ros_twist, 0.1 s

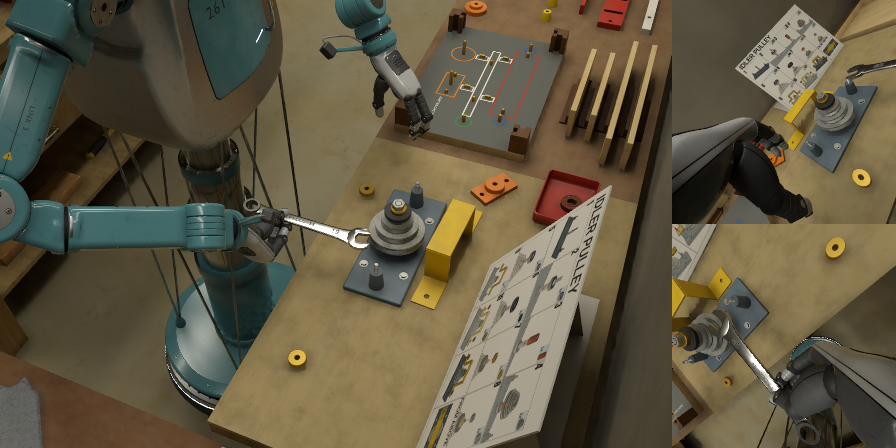R 266 -172 971, -1 98 -20, 16 -20 -97, 0, tips 18 40 123, 24 55 126, 6 51 125. L 381 91 1013, 0 0 -100, -94 34 0, 72, tips 15 -3 124, 24 -90 125, 6 -90 125. Base. Camera 728 -898 1899, -30 60 -74, 92 40 -4

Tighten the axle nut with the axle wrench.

right_twist: {linear: {x: -0.021, y: -0.189, z: -0.018}, angular: {x: -0.09, y: 0.10, z: -0.52}}
right_gripper: {position: 0.000}
right_thumb: {thumb_x: 0.000, thumb_y: 0.000, thumb_z: 0.000}
right_index: {index_x: 0.000, index_y: 0.000, index_z: 0.000}
right_middle: {middle_x: 0.000, middle_y: 0.000, middle_z: 0.000}
left_twist: {linear: {x: 0.000, y: 0.000, z: 0.000}, angular: {x: 0.00, y: 0.00, z: 0.00}}
left_gripper: {position: 0.072}
left_thumb: {thumb_x: 0.000, thumb_y: 0.000, thumb_z: 0.000}
left_index: {index_x: 0.000, index_y: 0.000, index_z: 0.000}
left_middle: {middle_x: 0.000, middle_y: 0.000, middle_z: 0.000}
cmd_vel: {linear: {x: 0.000, y: 0.000}, angular: {z: 0.00}}
